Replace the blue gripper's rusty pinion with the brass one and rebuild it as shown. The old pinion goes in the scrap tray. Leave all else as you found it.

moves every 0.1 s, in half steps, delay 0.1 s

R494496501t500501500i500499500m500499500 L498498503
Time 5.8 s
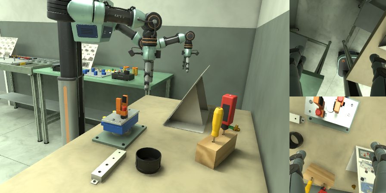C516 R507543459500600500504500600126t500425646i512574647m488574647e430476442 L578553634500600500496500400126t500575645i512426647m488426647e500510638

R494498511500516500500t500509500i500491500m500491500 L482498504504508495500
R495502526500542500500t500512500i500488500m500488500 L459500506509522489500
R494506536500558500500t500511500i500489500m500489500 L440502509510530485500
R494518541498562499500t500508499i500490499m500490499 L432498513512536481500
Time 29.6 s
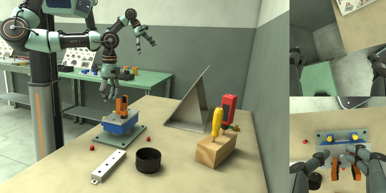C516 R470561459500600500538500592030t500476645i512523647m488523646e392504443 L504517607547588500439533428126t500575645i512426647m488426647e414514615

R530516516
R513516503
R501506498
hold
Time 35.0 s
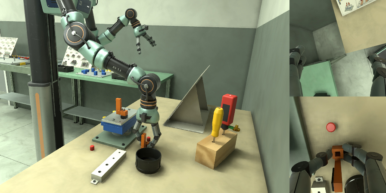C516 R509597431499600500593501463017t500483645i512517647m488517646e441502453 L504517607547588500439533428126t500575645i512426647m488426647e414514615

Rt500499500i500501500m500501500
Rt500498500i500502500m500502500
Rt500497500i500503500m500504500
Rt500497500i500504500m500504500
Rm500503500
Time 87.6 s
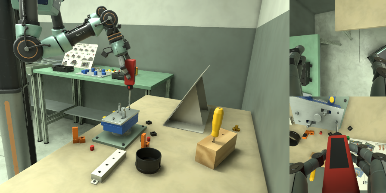C516 R487538471539592498510498599035t500475644i512527646m488527646e396515447 L459517604545588513460533415126t500575645i512426647m488426647e370514587

R498506496
R498494496
R500484497
R498478499
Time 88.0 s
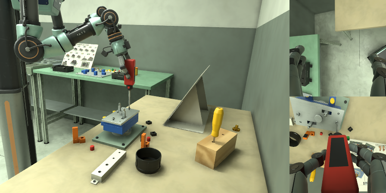C516 R487538471537593498510498599036t500474644i512527646m488527646e397515447 L459517604545588513460533415126t500575645i512426647m488426647e370514587

R496480499
R494486501
hold
hold
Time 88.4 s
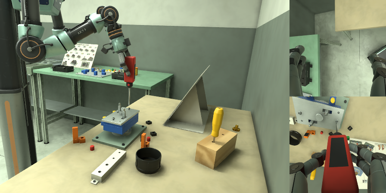C516 R487535471537593498510498599036t500474644i512527646m488527646e398515447 L459517604545588513460533415126t500575645i512426647m488426647e370514588

hold
hold
hold
hold
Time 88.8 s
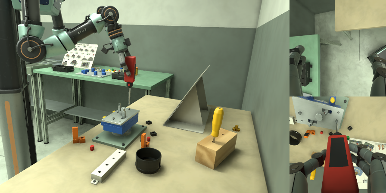C516 R487535471537593498510498599036t500474644i512527646m488527646e398515447 L459517604545588513460533415126t500575645i512426647m488426647e370514588

R503482477500524500500
R510470452500550500500
R514482427500564500500
R516502408500572500500
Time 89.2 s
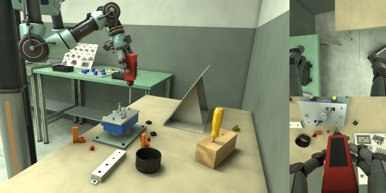C516 R489531464535593490534498594036t500474644i512527646m488527646e402514444 L459517604545588513460533415126t500575645i512426647m488426647e370514588

R515512400500576500500
R512512400498576499500
R508510402498576499500
R505508402500576500500
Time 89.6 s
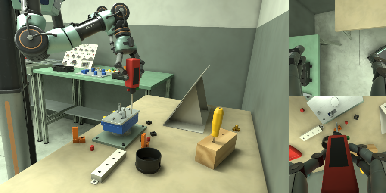C516 R492534442524593472578498562036t500474644i512527646m488527646e411508426 L459517603545588513460533415126t500575645i512426647m488426647e370514588

R503504398501578498500
R501500399500576497500
R499496398498576499500
R496494398500576500500
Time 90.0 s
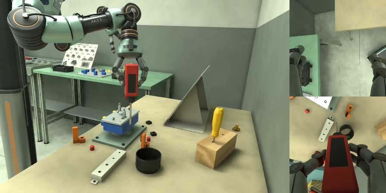C516 R493536420506593463599498510036t500474644i512527646m488527646e418496409 L459517603545588513460533415126t500575645i512426647m488426647e370514588

R494490411500568500500
R491488424498560499500
R490490444498544499500
R490492464498528499500
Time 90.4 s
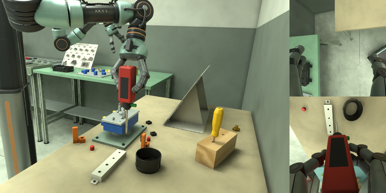C516 R492535401488593465593498463036t500474644i512527646m488527646e423483397 L459517603545588513460533415126t500575645i512426647m488426647e370514588

R492494484500514500500
hold
hold
hold
hold
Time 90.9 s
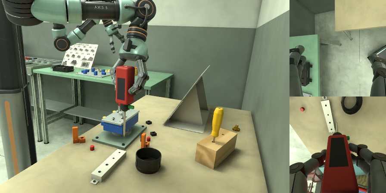C516 R491535398484593466589498455036t500474644i512527646m488527646e423479395 L459517603545588513460533415126t500575645i512426647m488426647e370514588

hold
R498496503
R496496505
hold
hold
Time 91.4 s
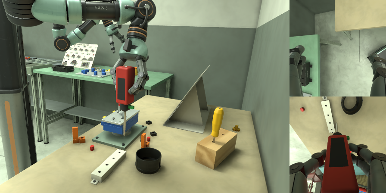C516 R491535398485593466589498455036t500474644i512527646m488527646e423480395 L459517603545588513460533415126t500575645i512426647m488426647e370514588

hold
B503499504
B511494515
B524488531
B536484547
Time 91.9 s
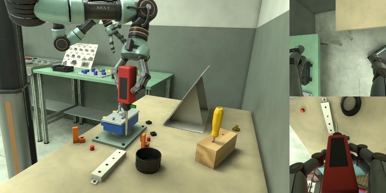C516 R494534400486593466590498456036t500474644i512527646m488527646e428480396 L458516605545588514461533414126t500575645i512426647m488426647e371514587

B545481558
B550478565
B553477568
B551478566
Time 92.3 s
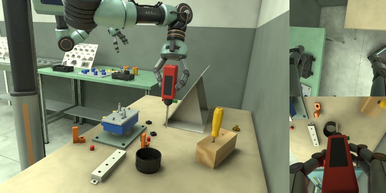C516 R531535421491593464596498472036t500474644i512527646m488527646e465480406 L462517616542588521476533409126t500575645i512426647m488426647e378514585

B546480561
B537483551
B526488536
B515493521
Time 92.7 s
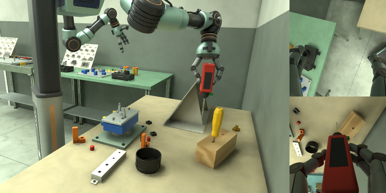C516 R566536450497593463599499489036t500474644i512527646m488527646e504480422 L464517630537588528493533406126t500575645i512426647m488426647e385514584

R491492495 L490496497
hold
hold
hold
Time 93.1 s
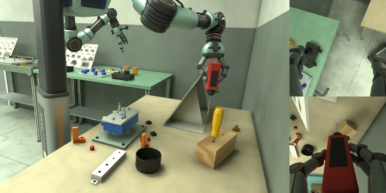C516 R571535456499593463600498493036t500474644i512527646m488527646e511479426 L462516632537588530496533406126t500575645i512426647m488426647e386514583

hold
hold
hold
hold
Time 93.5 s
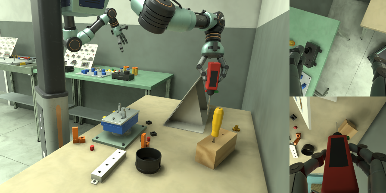C516 R572535456499593463600498493036t500474644i512527646m488527646e511480427 L463517633536588529496533406126t500575645i512426647m488426647e387514583

hold
hold
R511502473500520500500
R529508444500544500500
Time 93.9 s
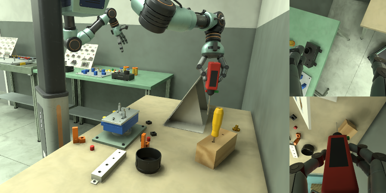C516 R572535456498593463600498492036t500474644i512527646m488527646e511479427 L462517632537588530496533406126t500575645i512426647m488426647e387514583

R537504420500558500500
R538496410500564500500
R530496417500560497500
R518500438500546497500
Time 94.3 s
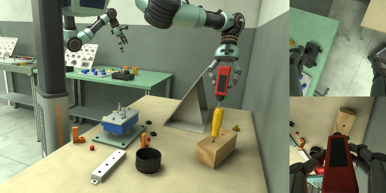C516 R579537441484593466589499455036t500474644i512527646m488527646e515475428 L463517633537588529496533406126t500575645i512426647m488426647e387514583

R507508465498530499500
R501516488498516499500
R499520502
R499516502
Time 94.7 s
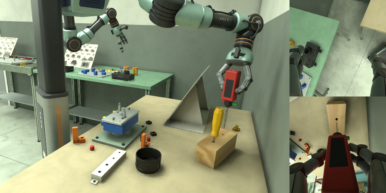C516 R582539432476593471575499434036t500474644i512527646m488527646e518475431 L462517632537588530496533406126t500575645i512426647m488426647e386514584

R497508500 L497498500
hold
hold
R494494501
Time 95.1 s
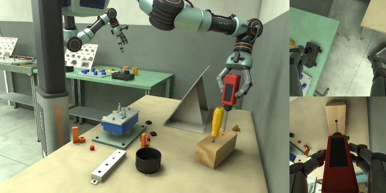C516 R582542432477593471575498434036t500474644i512527646m488527646e518477432 L463517632537588529496533406126t500575645i512426647m488426647e387514584

hold
R496496502
R498502503
R498510503
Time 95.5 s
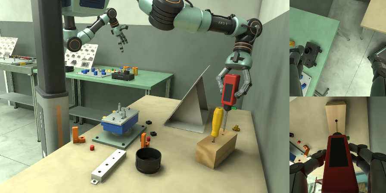C516 R582542432477593471575498434036t500474644i512527646m488527646e518477432 L463517632537588529496533406126t500575645i512426647m488426647e387514584

R496514502
R494516501
R497524500
R497532500
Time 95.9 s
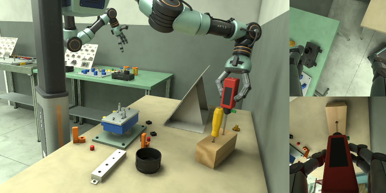C516 R582546432477593471575498434036t500474644i512527646m488527646e518479434 L463517633537588530496533406126t500575645i512426647m488426647e387514584

R496542502
R496546502
R496544502
R497536500
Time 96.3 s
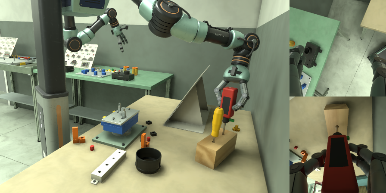C516 R582556432477593471575498434036t500474644i512527646m488527646e518483439 L463517632537588530496533406126t500575645i512426647m488426647e387514584

R497518500
R496504502
hold
hold
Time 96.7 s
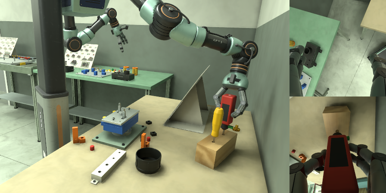C516 R582561432477593471575498434036t500474644i512527646m488527646e519485443 L463517633537588529496533406126t500575645i512426647m488426647e387514584

R496500499t500522492i500482495m500482495
Rt500508498i500494499m500494499
Rt500499500i500501500m500501500
Rt500498500i500502500m500502500
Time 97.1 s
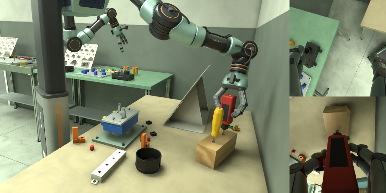C516 R582561432477593471575498434038t500473645i512528647m488528646e519485443 L462517633537588529496533406126t500575645i512426647m488426647e387514583

Rt500497500i500503500m500503500
Rt500496500i500504500m500504500
Rt500486501i500512500m500512500
R497496500t500479501i500523499m500519500
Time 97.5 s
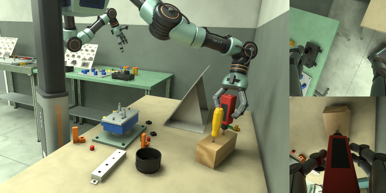C516 R582562432477593471575498434045t500470644i512532647m488531646e519485443 L463517633537588529496533406126t500575645i512426647m488426647e387514583

Rt500474501i500526500m500525500
Rt500481500i500518500
hold
hold
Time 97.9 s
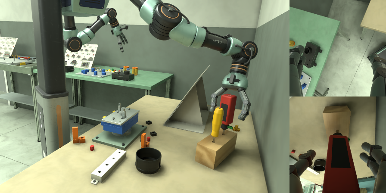C516 R582562432477593471575498434095t500444646i512557647m488555647e519485443 L463517633537588529496533406126t500575645i512426647m488426647e387514583

Rt500498500
hold
hold
hold
R497490500
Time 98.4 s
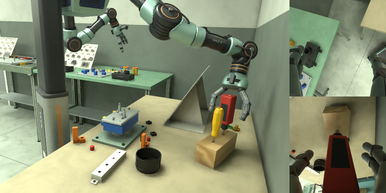C516 R582562432477593471575498434100t500441646i512557647m488557647e519485443 L463517633537588529496533406126t500575645i512426647m488426647e387514583

R497462500
R497432500
R496414499
R496406502
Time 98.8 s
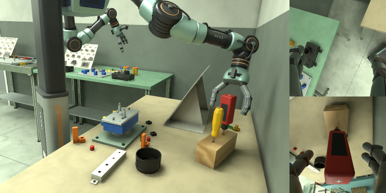C516 R582554432477593471575498434100t500441646i512558647m488558647e518482438 L463517633537588529496533406126t500575645i512426647m488426647e387514583

R496408522504496498500
R495418545508492496500
R497438566508488496500
R499458576509486495500
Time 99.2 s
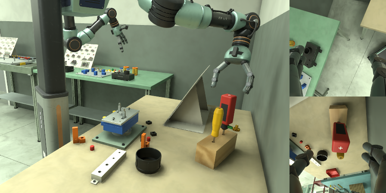C516 R582536437480594472577498437100t500441646i512558647m488558647e518474429 L462517632537588530496533406126t500575645i512426647m488426647e387514583

R501472564508490496500
R499478540504494498500
R498486519
R496494505
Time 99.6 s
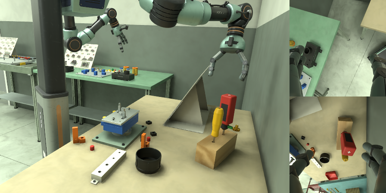C516 R583529450485596475582498443100t500441646i512558647m488558647e519475431 L463517633537588529496533406126t500575645i512426647m488426647e387514583

hold
hold
hold
B496499499
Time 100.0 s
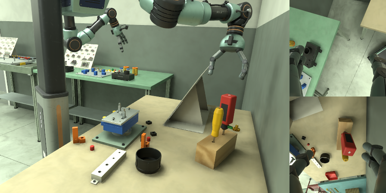C516 R583529451485596476582498443100t500441646i512558647m488558647e519475432 L463517632537588530496533406126t500575645i512426647m488426647e387514583

B488498498
R495496496501500498500 B479496496
B470495494
B461493493
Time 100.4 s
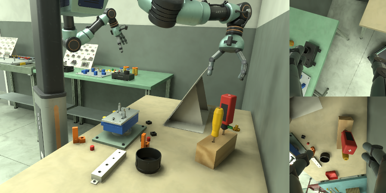C516 R580529447485596476582498443100t500441646i512558647m488558647e515475427 L461517630537588529496533406126t500575645i512426647m488426647e384514580

B454492492
B448491490
B443490489
R498498503 B438489488
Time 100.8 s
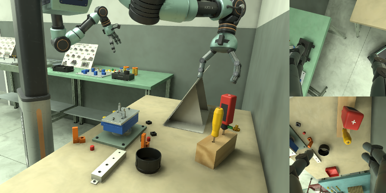C516 R565528427485596476580498441100t500441646i512558647m488558647e500474409 L450516613538588528493533406126t500575645i512426647m488426647e373514566

B434488488
B432488487
B430488487
B431488487
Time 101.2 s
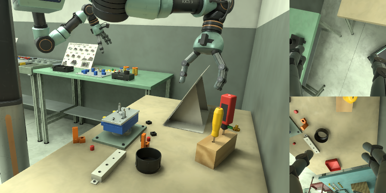C516 R543529401484596477578498438100t500441646i512558647m488558647e478475385 L436517591538588527490533406126t500575645i512426647m488426647e356514546

B433488487
B434489488
B437489488
B441490489
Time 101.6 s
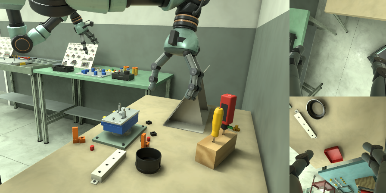C516 R519528373483596478576498435100t500441646i512558647m488558647e453475361 L418516567540588526486533407126t500575645i512426647m488426647e338514526

B447491490
B453492491
B460493492
B467494494
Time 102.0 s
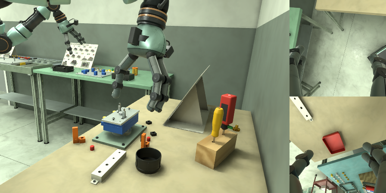C516 R498528352482596478574498432100t500441646i512558647m488558647e433475342 L404516548541588524483533407126t500575645i512426647m488426647e323514511

B475495495
B484497497
hold
hold
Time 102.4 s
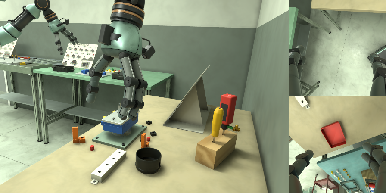C516 R488528341482596479573498431100t500441646i512558647m488558647e422475333 L397516540541588524482533407126t500575645i512426647m488426647e315514503

hold
hold
hold
hold
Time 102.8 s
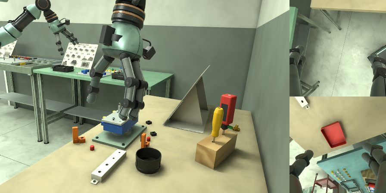C516 R489529343482596478573498431100t500441646i512558647m488558647e422475333 L398517541540588523482533407126t500575645i512426647m488426647e315514503

hold
hold
hold
hold
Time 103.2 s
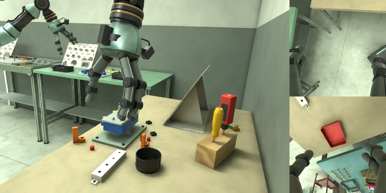C516 R488528342482596479573498431100t500441646i512558647m488558647e422475333 L397516540541588524482533407126t500575645i512426647m488426647e315514503

R494510533501496498500
R490524568504492495500
R487536597507488495500
R487540614509486495500
